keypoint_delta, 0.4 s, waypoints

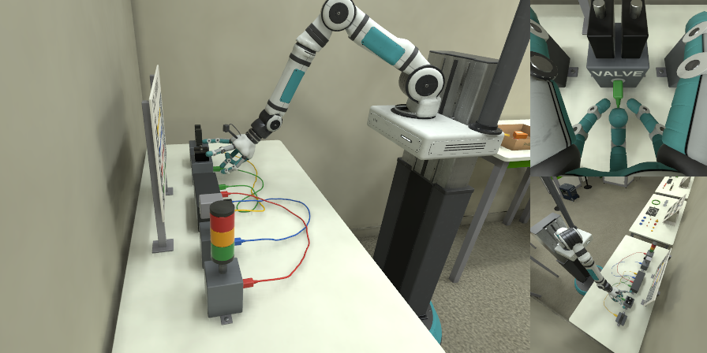R -133 545 1128, -68 71 -17, 41 57 71, 96, tips 0 -125 122, 111 -36 130, 13 18 148, 12 -17 93, -21 -7 148. Base. Camera 597, 2 46 89, 100 -5 0

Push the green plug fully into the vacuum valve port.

R509485502498497498502502504i500500500m500500499r500500500l500500499 B500500500
